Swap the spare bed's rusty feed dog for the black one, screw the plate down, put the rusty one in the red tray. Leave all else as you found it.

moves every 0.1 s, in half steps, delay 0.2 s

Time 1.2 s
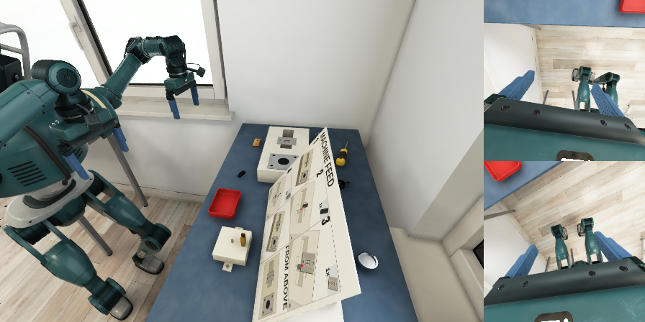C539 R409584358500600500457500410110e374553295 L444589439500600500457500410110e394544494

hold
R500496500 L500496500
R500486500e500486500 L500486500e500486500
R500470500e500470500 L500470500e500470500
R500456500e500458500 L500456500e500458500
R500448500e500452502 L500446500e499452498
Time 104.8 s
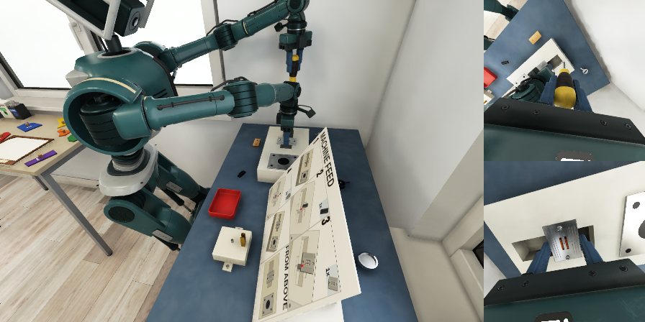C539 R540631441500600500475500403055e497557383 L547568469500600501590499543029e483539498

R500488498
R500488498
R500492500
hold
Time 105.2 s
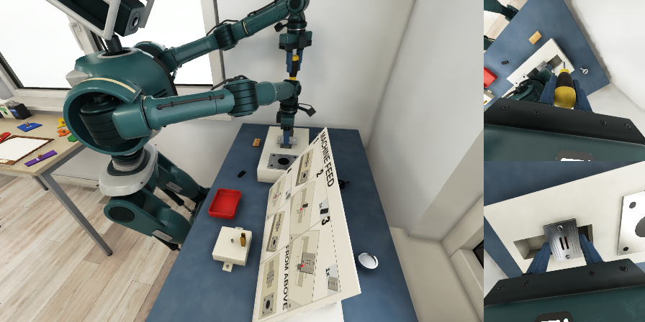C539 R540630441500600500475500403055e497556382 L547568469500600501590499543029e483539498

hold
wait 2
R496490500
R488482505
R464482518
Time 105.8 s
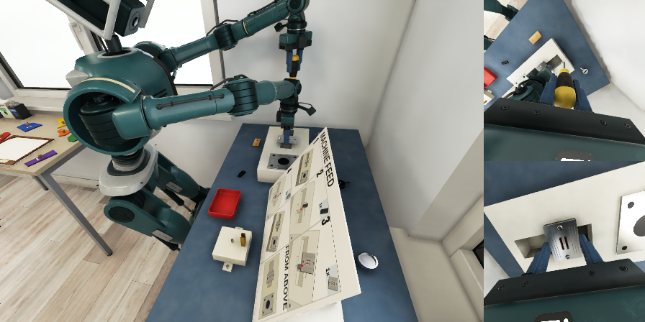C539 R540629441500600500475500403055e497556382 L547568469500600501590499543029e483539498

R437492533
R424498542e495474509
R420498545
R418498543
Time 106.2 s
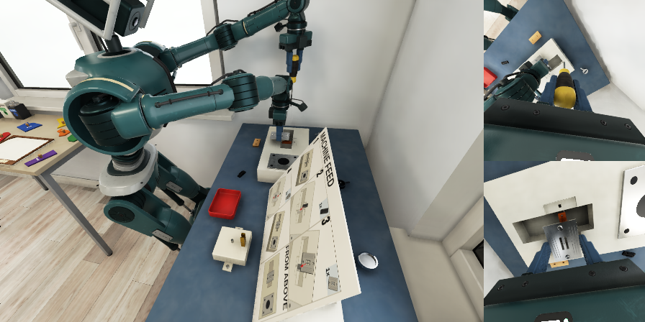C539 R531626446500600500475500403055e497552381 L547568469500600501590500543029e483539498

R418500543
R424506540
R433514535
R460534520
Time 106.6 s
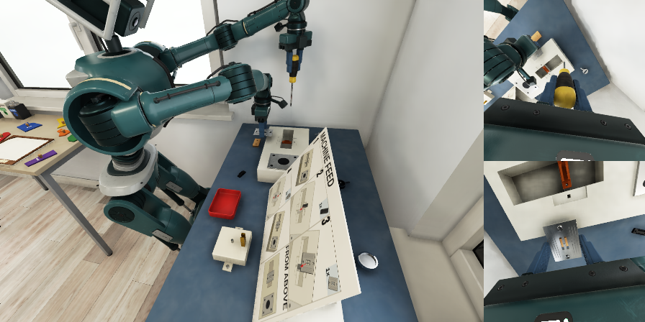C539 R515626455500600500475500403055e496548385 L547568469500600501590500543029e483539498

R485552508
R500562502
R500558502
R500542500
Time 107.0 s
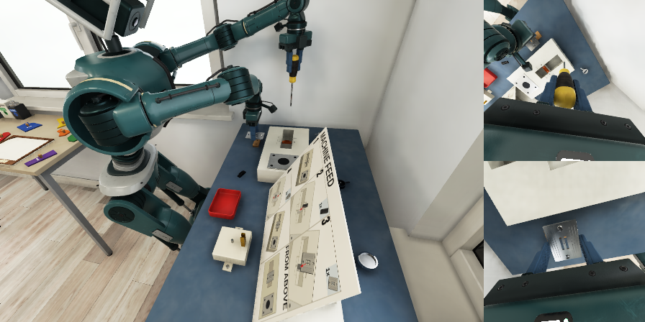C539 R508634458500600500475500403055e494551389 L547568469500600501590499543029e483539498

R500526500
R502514500
R500510500
R500506500
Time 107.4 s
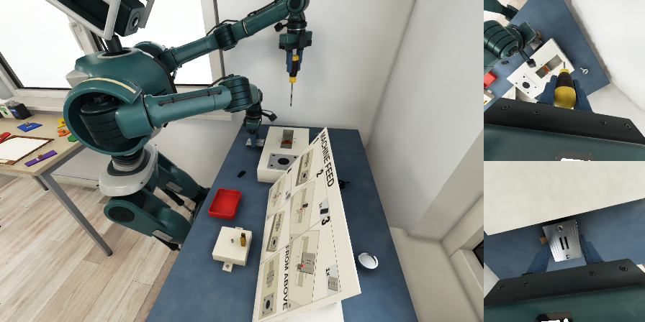C539 R508643459500600500475500403055e493557391 L547568469500600501590499543029e483539498

hold
L500500500
hold
R500504500500500500514
R500504500500500500511
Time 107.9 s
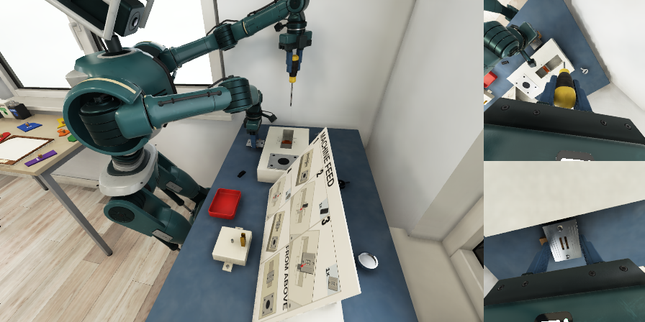C539 R508643459500600501475501403055e493558391 L547568469500600501590499543029e483539498

hold
hold
R500500500
R500488500
R500470500
